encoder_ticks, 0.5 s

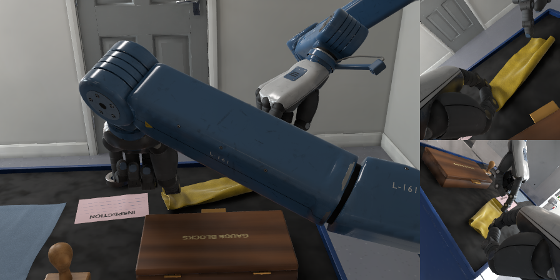R joints 44 34 -69 135 19 -85 55, 539 21 22, 13 7 -99, 87 47 14, 0, tips 46 111 134, 41 156 172, 7 57 91, -14 53 83, -31 54 77. L joints 51 30 -36 80 76 -94 -58, 781 220 24, -1 11 -99, -2 99 11, 0, tips 47 -111 134, 40 -156 173, 8 -57 90, -14 -54 83, -31 -53 77. Torso joints 468. Camera 702 853 453, -1 -90 -43, -100 3 -2
2553,2430,1260,3585,2262,1085,2677,0,46,111,134,41,156,172,7,57,91,-14,53,83,-31,54,77,2623,2392,1641,2953,2915,981,1392,0,47,-111,134,40,-156,173,8,-57,90,-14,-54,83,-31,-53,77,468

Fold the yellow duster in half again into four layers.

2545,2425,1239,3571,2238,1100,2686,0,47,111,134,41,155,172,7,57,91,-14,53,83,-31,54,78,2624,2392,1638,2954,2911,981,1394,0,47,-111,134,41,-155,173,8,-57,90,-14,-54,83,-31,-53,77,467
